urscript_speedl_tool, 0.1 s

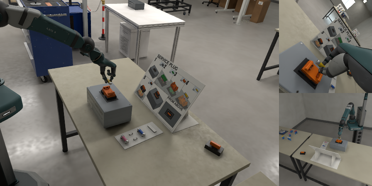R -105 613 1055, 6 99 -9, 84 0 54, 2, tips 15 34 124, 16 58 125, 7 45 63. Base. Camera 816, 5 54 84, 100 -9 0

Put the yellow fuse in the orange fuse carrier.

speedl(in_tool([0.000, 0.000, 0.000, 0.00, 0.00, 0.00]), a=5)
rq_move(255)
set_thumb([0.000, 0.000, 0.000])
set_index([0.000, 0.000, 0.000])
set_middle([0.000, 0.000, 0.000])
set_base([0.000, 0.000, 0.00])
